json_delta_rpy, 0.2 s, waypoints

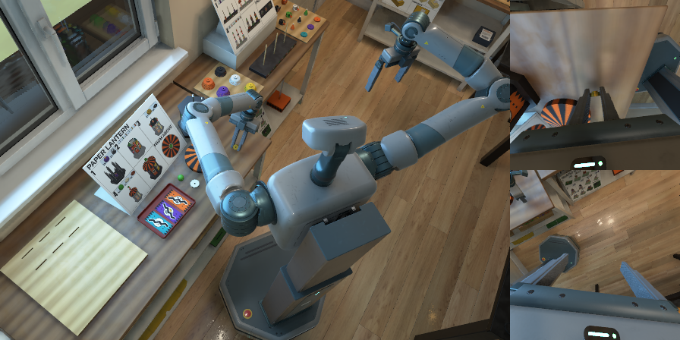R 360 -484 475, 0 0 -100, 0 -100 0, 128. L 556 17 31, -21 34 -92, -78 -62 -5, 23. Base. Camera -291 456 1490, 42 -28 -87, -41 -91 9

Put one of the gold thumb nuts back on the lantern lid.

{"right": {"position": {"x": 0.1, "y": -0.1, "z": -0.1}}, "left": {"position": {"x": -0.5, "y": -1.1, "z": -7.4}, "rotation": {"roll": 1.7, "pitch": 4.8, "yaw": -3.4}, "grip": 0.00}, "base": {"forward": 0.0, "left": -0.1, "turn_left": 0.0}}
